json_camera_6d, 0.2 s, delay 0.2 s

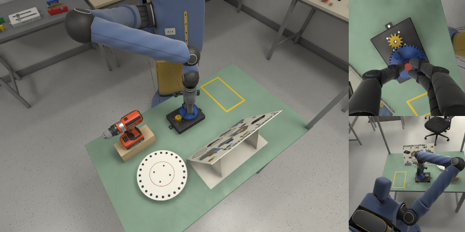R 81 -46 1111, 3 50 87, -7 -86 50, 9, tips 0 -17 176, 15 15 178, -15 14 177. Base. Camera 1853, -3 -55 -83
{"arm": {"position": [0.081, -0.046, 1.111], "rotation": [-0.997, 0.073, -0.009, -0.068, -0.862, 0.501], "gripper": 0.009, "thumb": [0.000, -0.017, 0.176], "index": [0.015, 0.015, 0.178], "middle": [-0.015, 0.014, 0.177]}, "base": [0.000, 0.000, 0.000]}

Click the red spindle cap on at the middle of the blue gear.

{"arm": {"position": [0.081, -0.046, 1.108], "rotation": [-0.997, 0.073, -0.010, -0.068, -0.862, 0.502], "gripper": 0.000, "thumb": [0.000, -0.013, 0.174], "index": [0.015, 0.012, 0.177], "middle": [-0.015, 0.013, 0.177]}, "base": [0.000, 0.000, 0.000]}
